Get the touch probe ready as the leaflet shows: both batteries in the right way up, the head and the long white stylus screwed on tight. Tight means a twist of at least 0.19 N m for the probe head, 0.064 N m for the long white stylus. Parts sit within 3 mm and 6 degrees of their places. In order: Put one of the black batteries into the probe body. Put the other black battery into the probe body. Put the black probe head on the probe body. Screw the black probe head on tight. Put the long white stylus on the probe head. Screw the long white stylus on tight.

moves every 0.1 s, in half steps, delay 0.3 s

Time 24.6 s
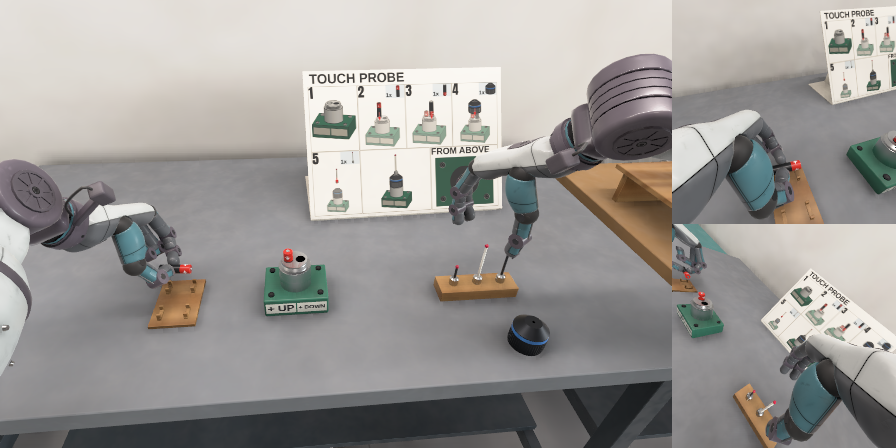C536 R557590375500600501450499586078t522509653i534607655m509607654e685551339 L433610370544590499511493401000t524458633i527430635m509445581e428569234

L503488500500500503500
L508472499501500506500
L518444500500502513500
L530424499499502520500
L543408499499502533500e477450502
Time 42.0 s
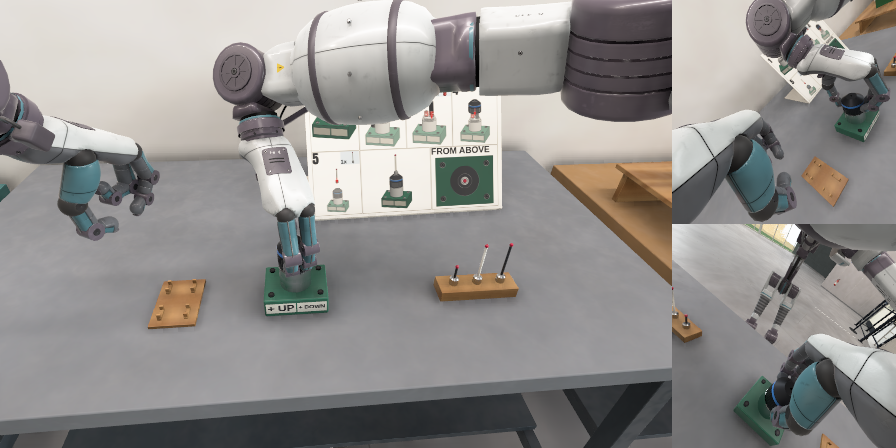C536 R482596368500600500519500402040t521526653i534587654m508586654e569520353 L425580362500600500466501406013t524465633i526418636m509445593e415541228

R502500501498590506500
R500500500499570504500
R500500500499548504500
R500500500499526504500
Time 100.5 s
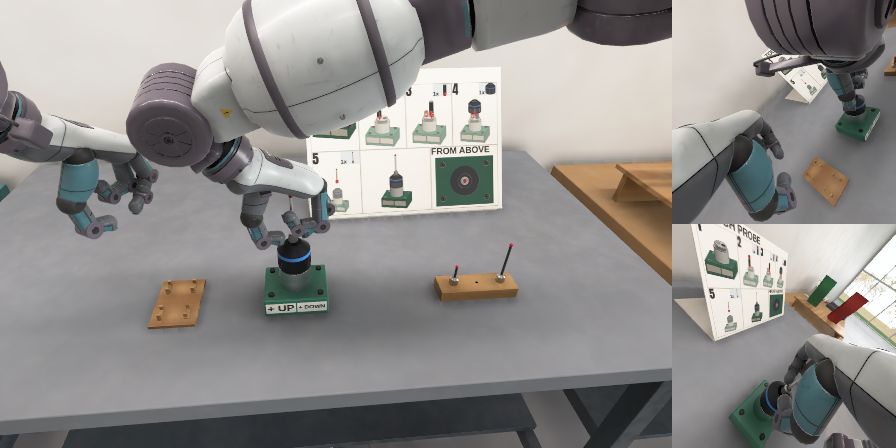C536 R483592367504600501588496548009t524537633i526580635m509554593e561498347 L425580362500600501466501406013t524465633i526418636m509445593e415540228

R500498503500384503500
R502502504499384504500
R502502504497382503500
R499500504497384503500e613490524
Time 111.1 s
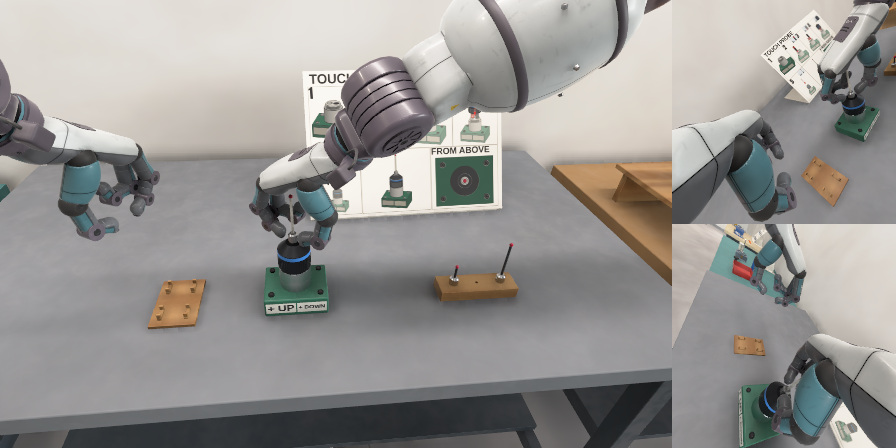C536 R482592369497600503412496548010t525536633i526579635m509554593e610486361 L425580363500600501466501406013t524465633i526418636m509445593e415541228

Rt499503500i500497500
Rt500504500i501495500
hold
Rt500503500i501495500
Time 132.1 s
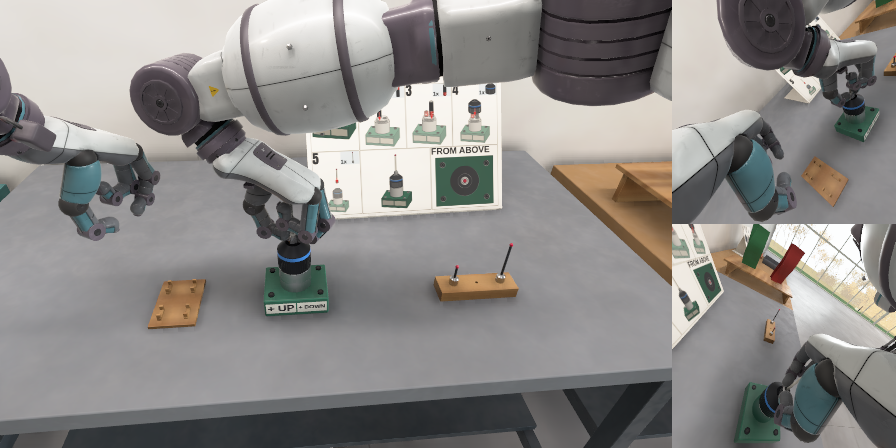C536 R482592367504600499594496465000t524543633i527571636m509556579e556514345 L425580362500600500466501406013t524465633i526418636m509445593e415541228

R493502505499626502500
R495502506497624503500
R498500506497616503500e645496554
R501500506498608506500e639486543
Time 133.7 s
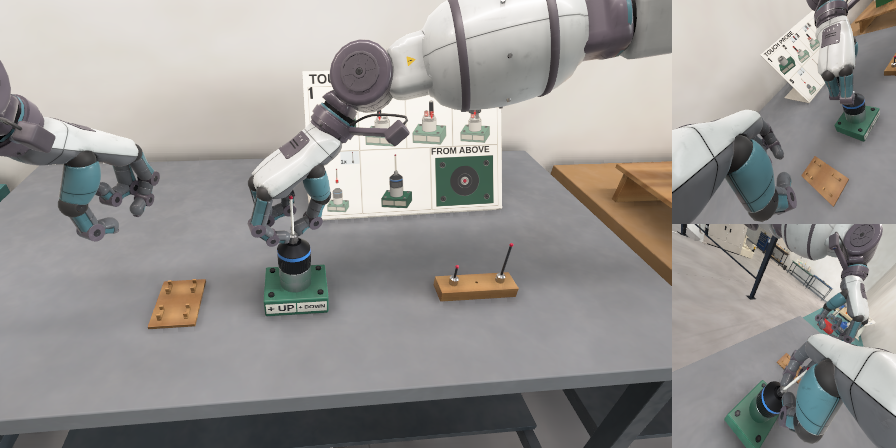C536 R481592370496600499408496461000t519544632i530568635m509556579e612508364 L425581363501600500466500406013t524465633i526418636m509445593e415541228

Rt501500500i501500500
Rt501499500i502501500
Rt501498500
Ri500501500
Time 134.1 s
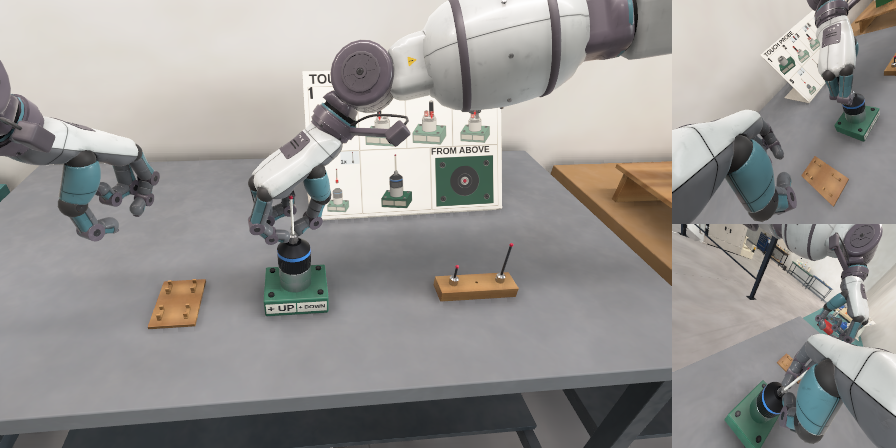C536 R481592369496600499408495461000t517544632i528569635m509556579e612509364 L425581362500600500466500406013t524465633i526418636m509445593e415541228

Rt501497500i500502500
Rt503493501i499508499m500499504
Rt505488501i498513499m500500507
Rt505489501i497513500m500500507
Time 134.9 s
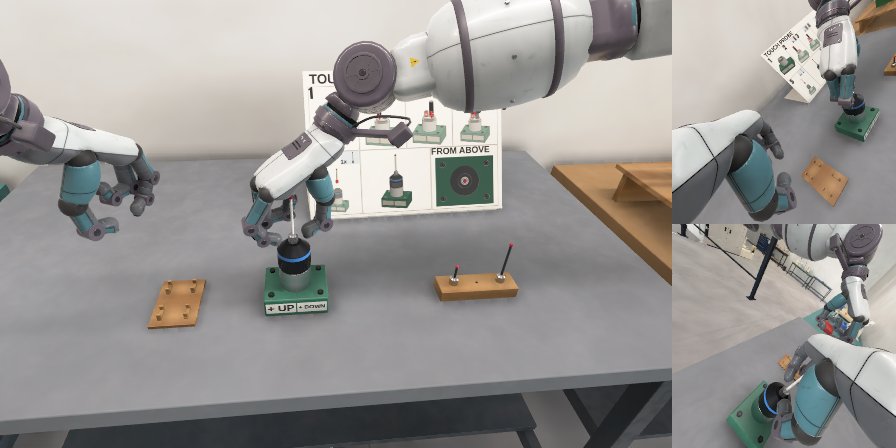C536 R481592369495600499408495461020t523530633i527584635m509555586e613509364 L425581362500600500466500406013t524465633i526418636m509445593e415541228

R498482506m500500501
R498458506
R499436502
R498416499
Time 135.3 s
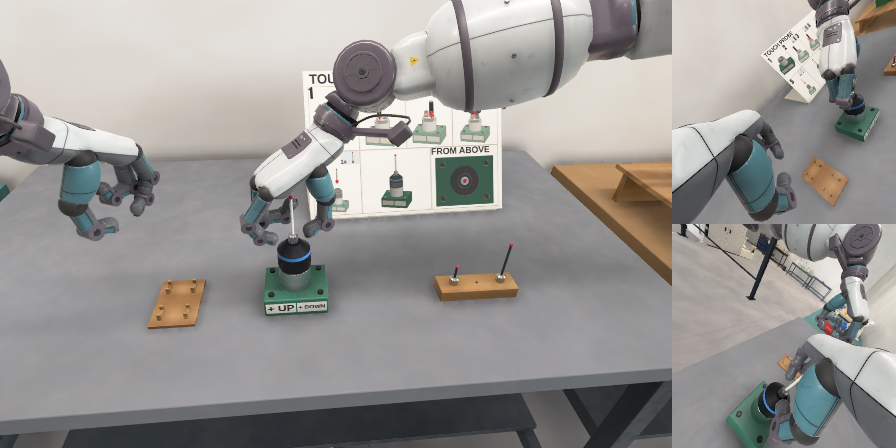C536 R481591369495600499408495461021t524529633i526587636m508554593e613509364 L425581362500600500466500406013t524465633i526418636m509445593e415541228

R501406498
R507402498500496497500
R515408497500490497500
R532430496500480497500
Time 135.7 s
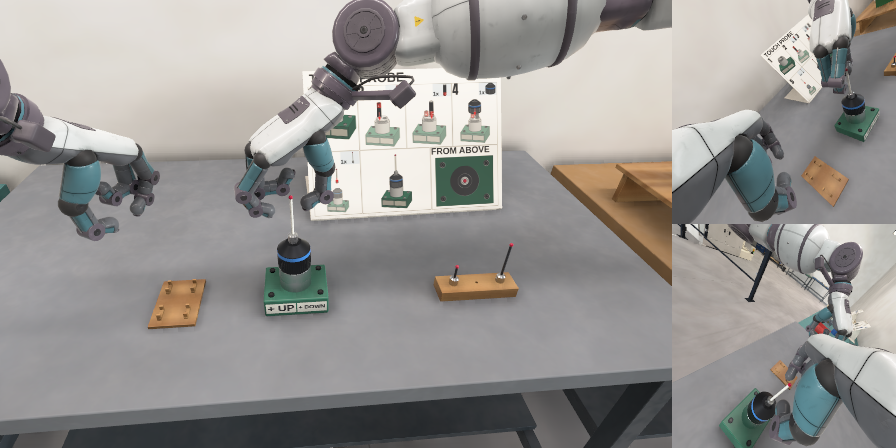C536 R481578370495600499408495461021t524529633i526587636m509555592e614503364 L425581362500600500466500406013t524465633i526418636m509445593e415541228

R548458493500470497500
R556476489500464497500
R557482488501462496500
R556482486501464496500
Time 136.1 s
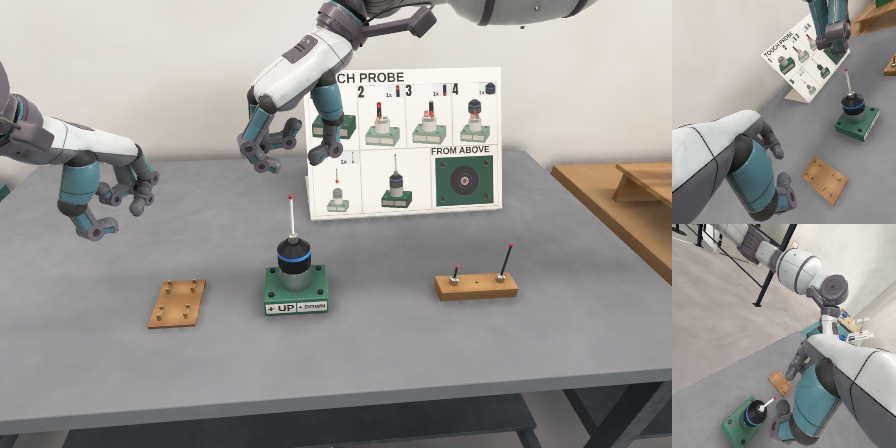C536 R485561369496600499412496452021t524529633i526587636m509555592e617495363 L425581362500600500466500406013t524465633i526418636m509445593e415541228

R551484485501466496500
R543486489500470497500
R533490491500476497500
R522496495500482497500
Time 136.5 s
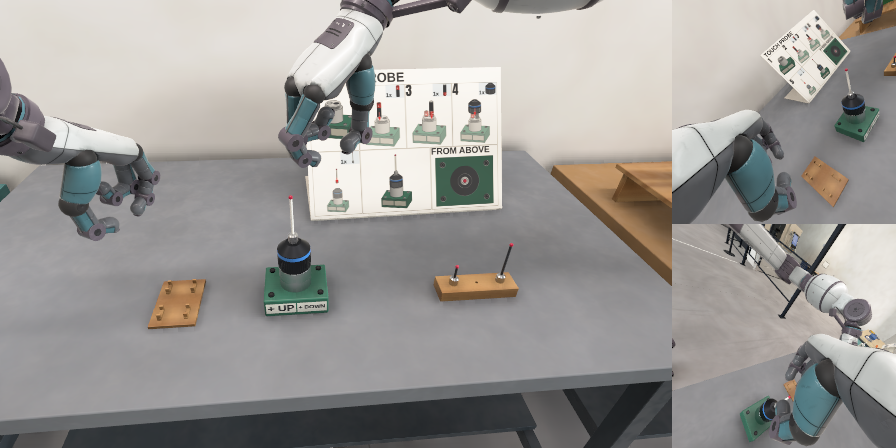C536 R497557366498600500427498432021t524529633i526587636m509555592e622496364 L425581362500600500466500406013t524465633i526418636m509445593e415541228

R514498496500488497500
hold
hold
hold
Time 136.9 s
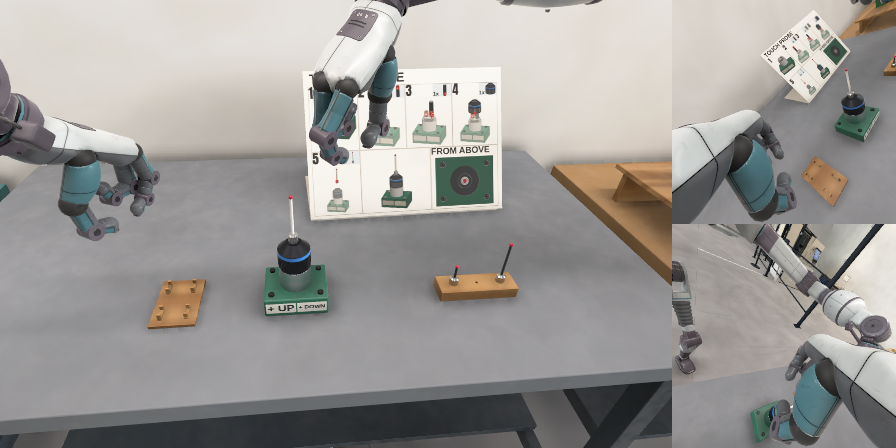C536 R503555365499600500439499421021t524529633i526587636m509555592e625496364 L425581362500600500466500406013t524465633i526418636m509445593e415541228

hold
hold
hold
hold
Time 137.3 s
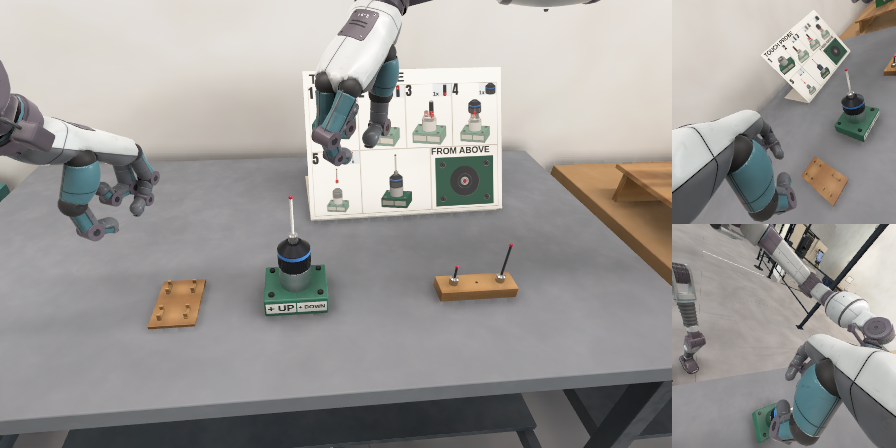C536 R504555364500600500440500420021t524529633i526587636m509555592e624496364 L425581362500600500466500406013t524465633i526418636m509445593e415541228

hold
hold
hold
hold
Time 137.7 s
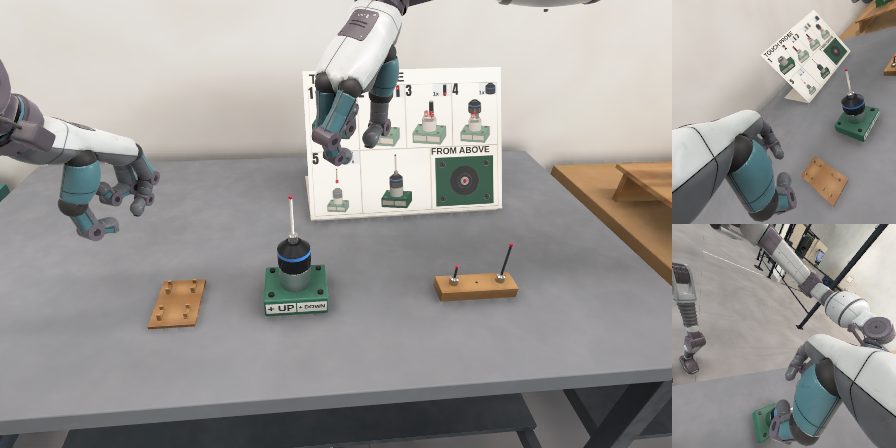C536 R504555364500600500440500420021t524529633i526587636m509555592e624496364 L425581362500600500466500406013t524465633i526418636m509445593e415541228

hold
hold
hold
hold
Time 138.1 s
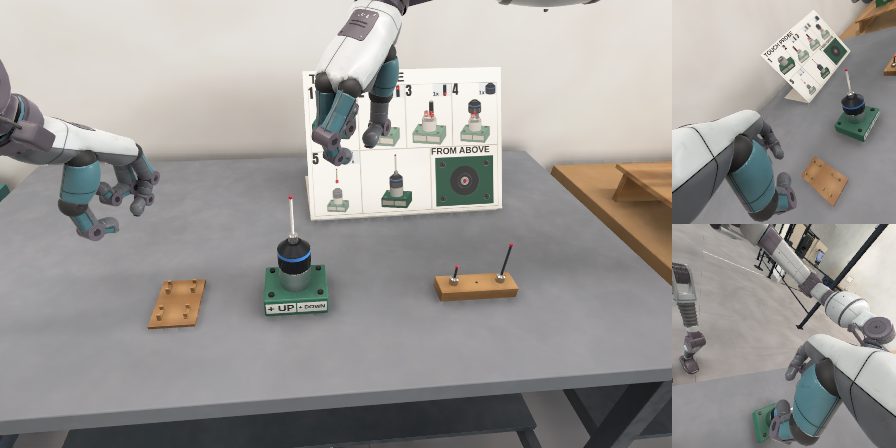C536 R504555364500600500440500420021t524529633i526587636m509555592e624496364 L425581362500600500466500406013t524465633i526418636m509445593e415541228

done
